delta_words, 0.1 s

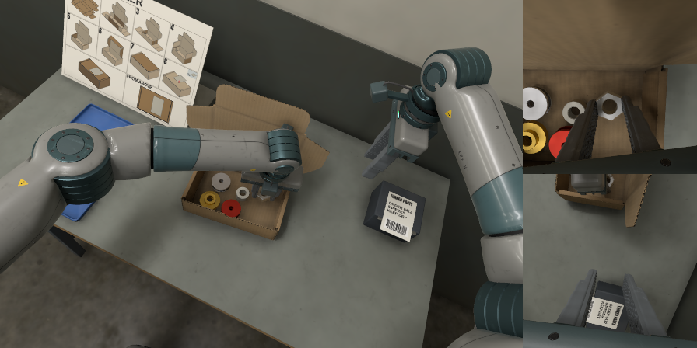R 313 571 370, -5 100 1, 27 0 96, 39. L 116 774 385, 2 99 14, 99 0 -13, 36. Camera 806, 12 86 49, 99 -14 0

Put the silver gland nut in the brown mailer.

R right 0 L down 12 tipaway 0 close 10
